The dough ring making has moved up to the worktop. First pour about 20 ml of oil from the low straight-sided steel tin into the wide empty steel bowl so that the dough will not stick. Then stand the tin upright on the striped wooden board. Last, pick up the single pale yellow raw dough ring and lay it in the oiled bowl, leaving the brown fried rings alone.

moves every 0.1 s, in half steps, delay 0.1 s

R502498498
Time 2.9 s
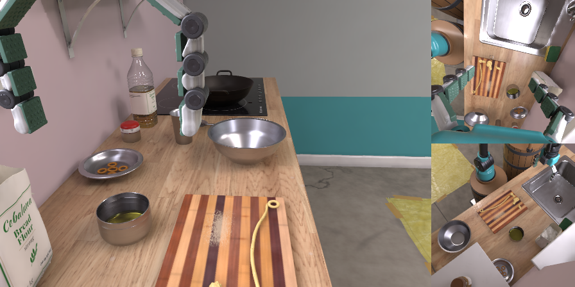C525 R478524309500600500401500511116

R500504506500502500500
R496512516500504500500
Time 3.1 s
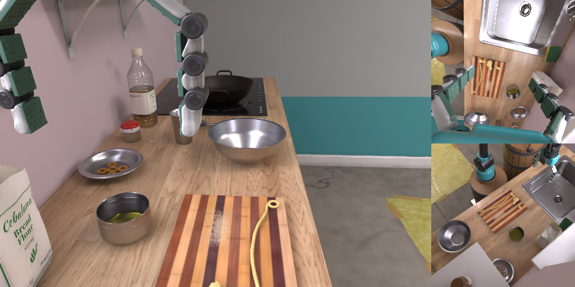C525 R477525310500600500401500512116

R489526532500506500500
R483540546500510500500
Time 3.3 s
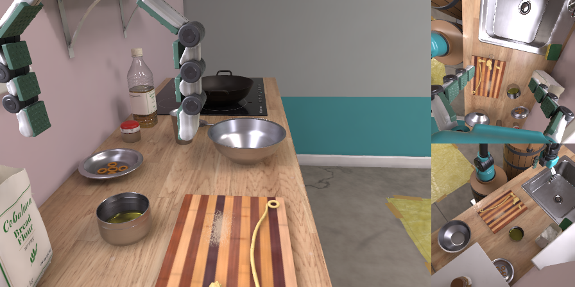C525 R476528313500600500401500513116

R478550557500514500500
R476558565500516500500
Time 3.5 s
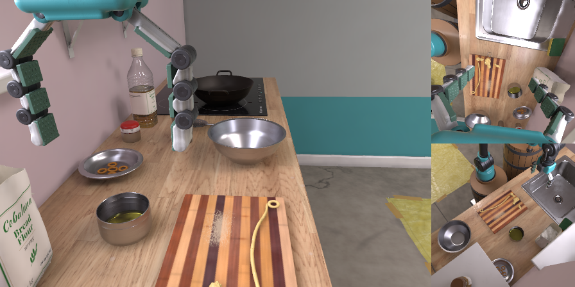C525 R473536321500600499402501520116

R474560569502516500500
R474560569502514500500
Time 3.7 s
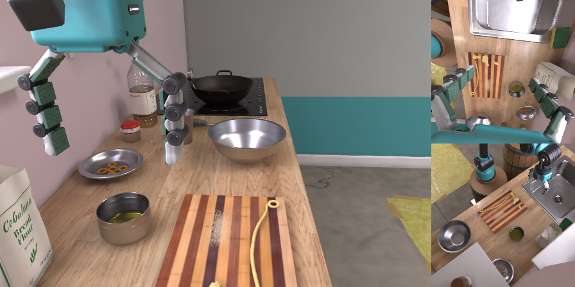C525 R471541327501600499403501525116

R474560567502514502500
R474560569502516502500
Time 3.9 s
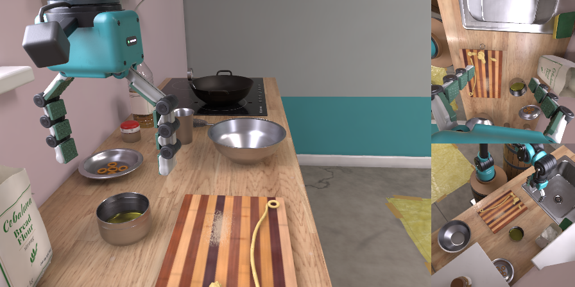C525 R467550337500600500405500531116

R474560569502516500500
R472560569500516500500
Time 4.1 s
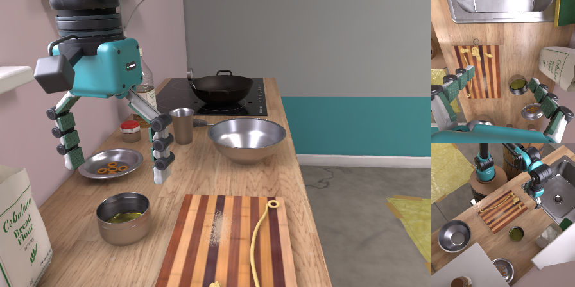C525 R465555343500600500407500536116

R474558567500516500500
R474558569502514500500
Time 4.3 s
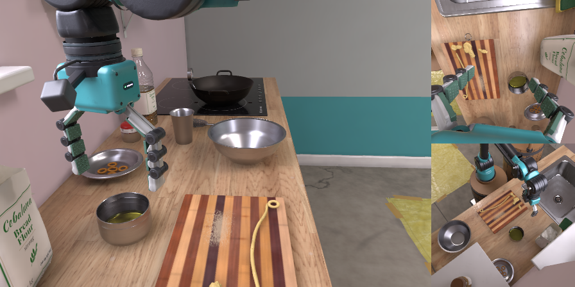C525 R462562351500600499409501542116

R474560569502514500500
R474560569502512500500
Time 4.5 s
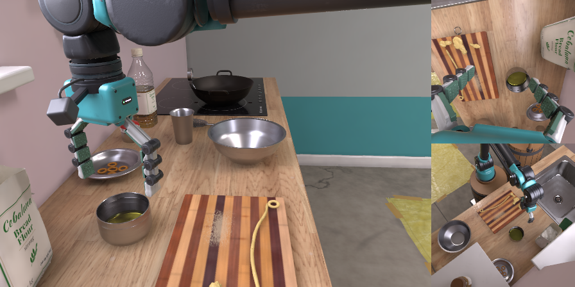C525 R459569359501600499411501546116

R474558567502510502500
R474560567502508502500
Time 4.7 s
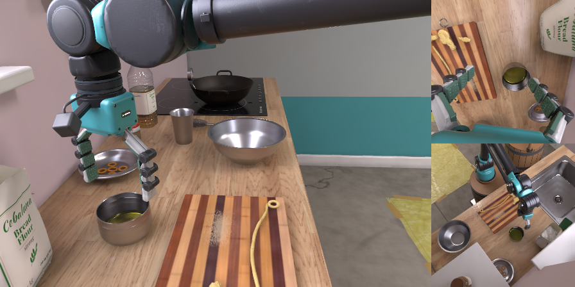C525 R456576367500600499413500550116

R476556563
R479550555
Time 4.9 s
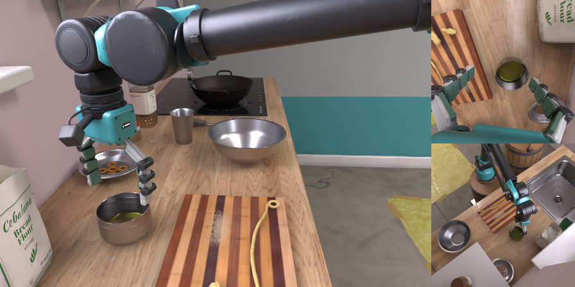C525 R453583374500600500414500551116

R485538542
R491524528
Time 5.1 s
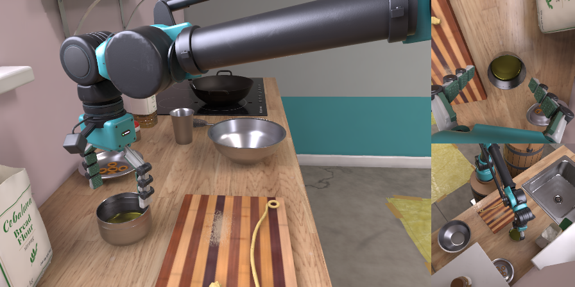C525 R451589380500600500414500551116

R496512514
hold
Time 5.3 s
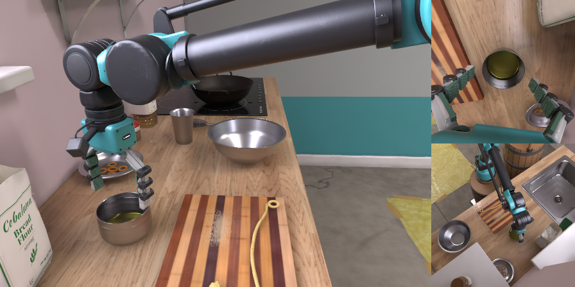C525 R451590381500600500414500551116

hold
hold
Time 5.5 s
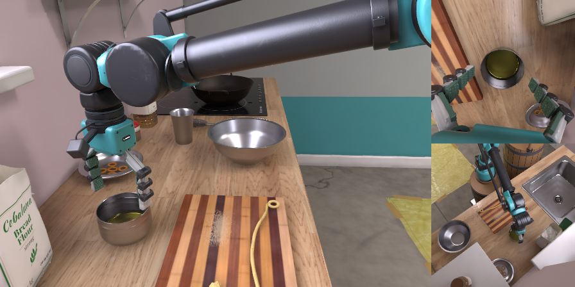C525 R451590381500600500414500551116

hold
R502496498
R504494498
hold
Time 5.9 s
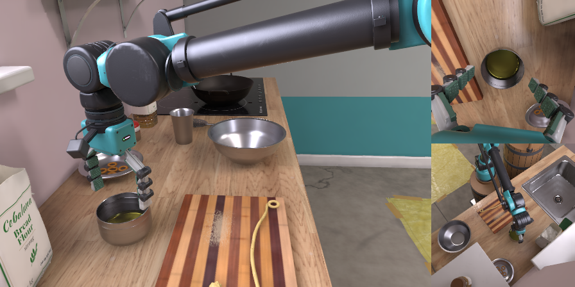C525 R451590381500600500414500551116

R502496498
hold
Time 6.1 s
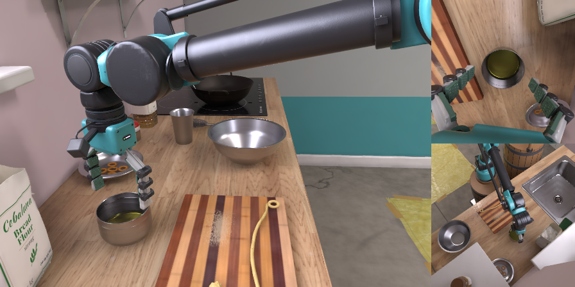C525 R451590381500600500414500551116

hold
R502508496
R500520494500502500500
R500532496
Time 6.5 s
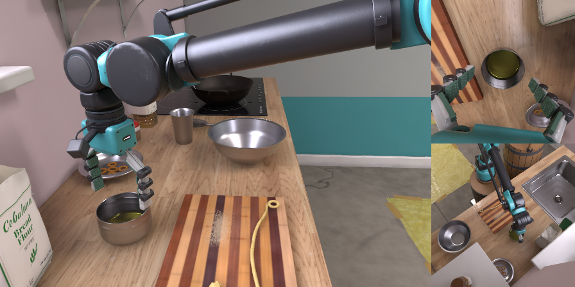C525 R451591381500600500414500551116

R502542498
R502540498
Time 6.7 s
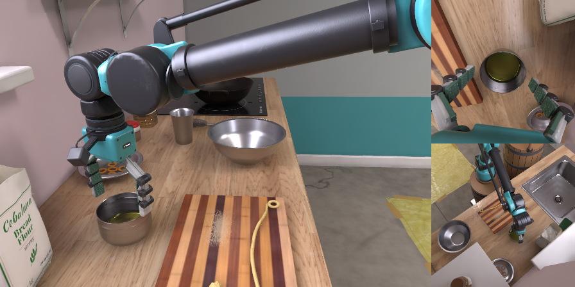C525 R451597381500600500415500552116

R502532498
R502524498
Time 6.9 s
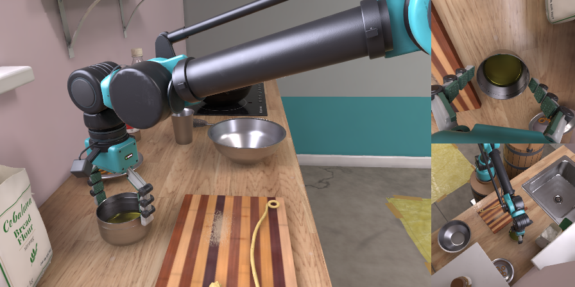C525 R451601380500600500415500552116

R502516500
R502506500
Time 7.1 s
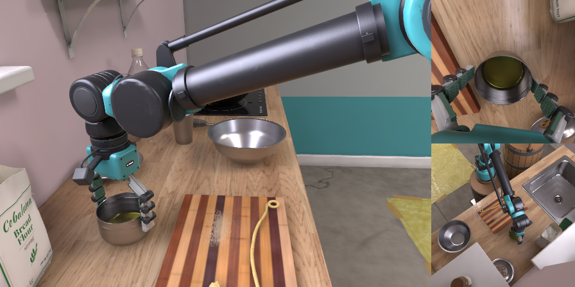C525 R451603380500600500415500552116

R502500498
R502498498500500500476
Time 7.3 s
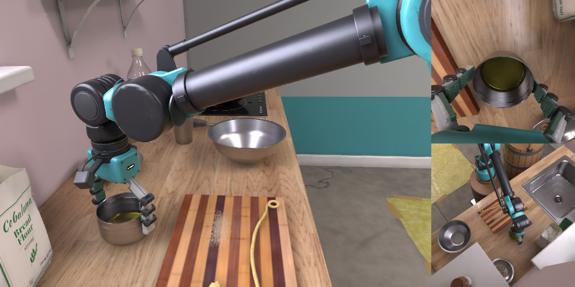C525 R451604381500600500415500552116

hold
hold
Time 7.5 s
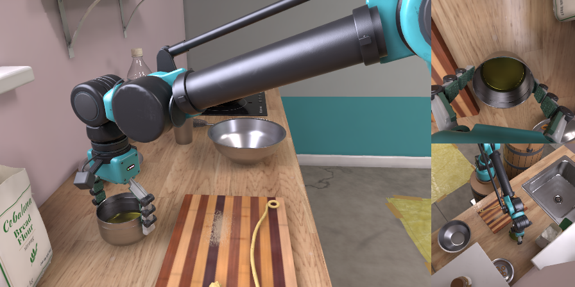C525 R451604381500600500415500552116

hold
hold
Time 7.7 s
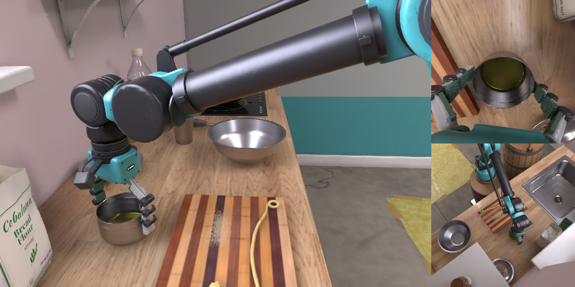C525 R451604381500600500415500552112

hold
hold
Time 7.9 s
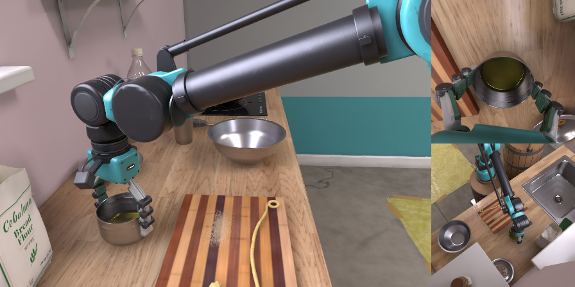C525 R451604381500600500415500552104

hold
hold
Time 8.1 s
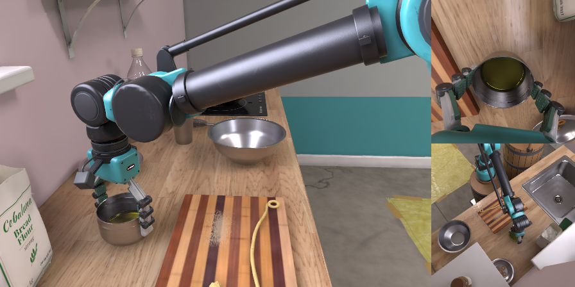C525 R451604381500600500415500552103

hold
R502482498
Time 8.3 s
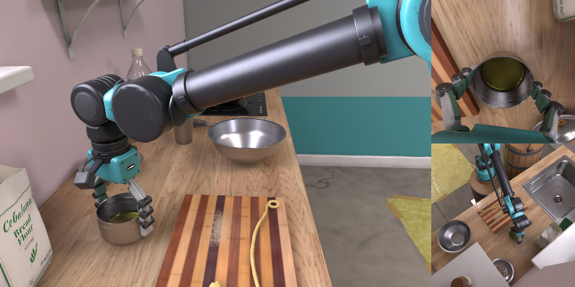C525 R451604381500600500415500552103

R502466500
R512452512500502500500
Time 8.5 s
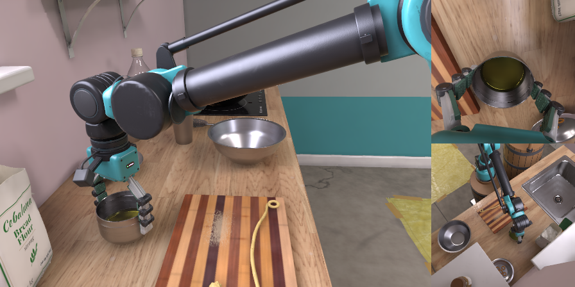C525 R451601381500600500415500552103

R523444527498506502500
R541446549494512504500
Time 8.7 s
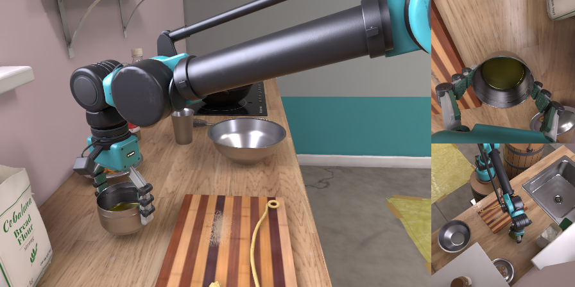C525 R453595384500600499416500554103

R554454567492516506500
R562460578490518508500
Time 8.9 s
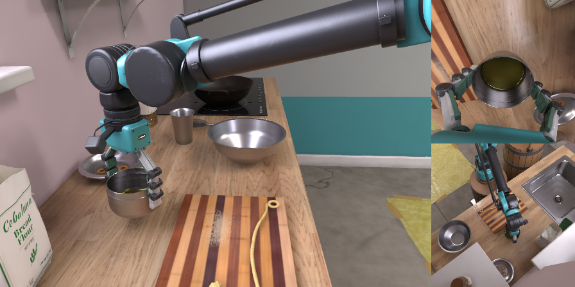C525 R459590391497600496419500559103

R564460578488518510500
R562460578486518512500
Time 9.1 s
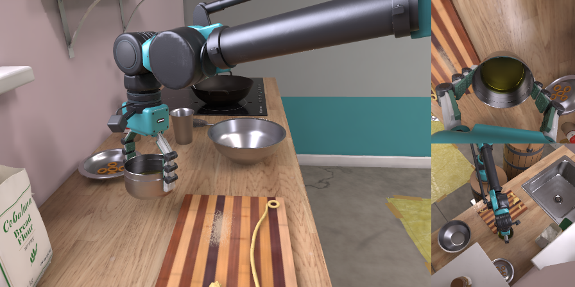C525 R466586400493599491423500564103

R562462578486518514500
R562462578484518516500
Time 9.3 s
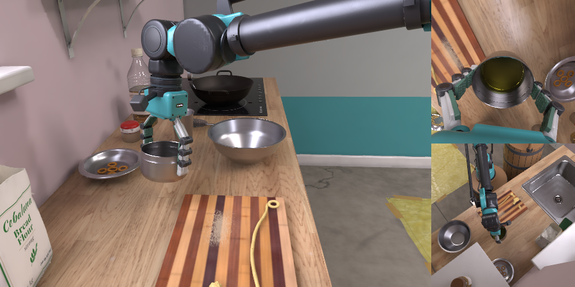C525 R474581410485598484429500571103

R562460578481518520500
R562460578481518522500
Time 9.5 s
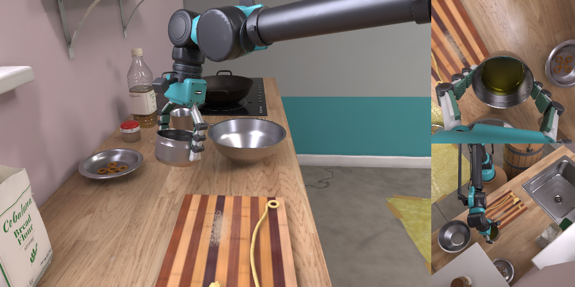C525 R480578417478596480433500574103

R560462576481518524500
R558468574481516524500
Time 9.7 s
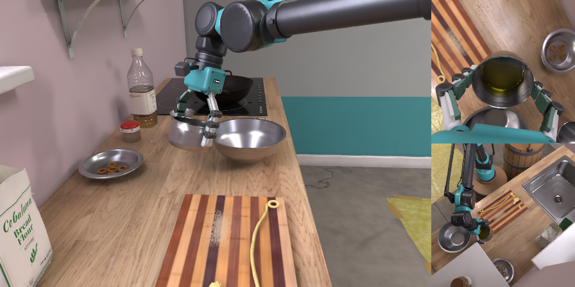C525 R486574425468591475438500579103

R558476574479514525500
R558488572479508527500
